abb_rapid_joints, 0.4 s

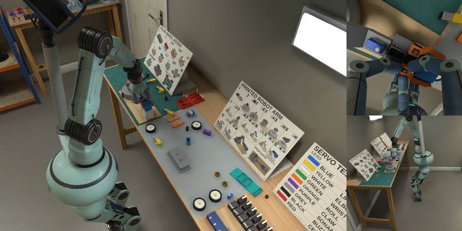R joints -35 13 125 -14 30 138, 334 223 959, 12 2 -99, -4 -100 -3, 14, tips 0 -13 131, 14 6 132, -15 7 132. Torso joints 278. Base. Camera -79 -915 2008, 34 63 -70, 88 -48 -1
MoveAbsJ [-34.6,12.9,124.6,-14.4,30.3,138.4], vmax, fine, tool0;
g_MoveTo 14.1;
Set_thumb [0.0,-13.2,130.5];
Set_index [14.5,6.1,132.2];
Set_middle [-14.8,6.8,131.6];
Set_torso [278.2];
Set_base [0.0,0.0,0.0];

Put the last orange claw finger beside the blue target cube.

MoveAbsJ [-34.6,12.8,124.6,-14.2,30.4,138.2], vmax, fine, tool0;
g_MoveTo 12.5;
Set_thumb [0.0,-13.7,130.5];
Set_index [15.0,6.6,132.2];
Set_middle [-15.3,7.3,131.6];
Set_base [0.1,0.1,0.0];
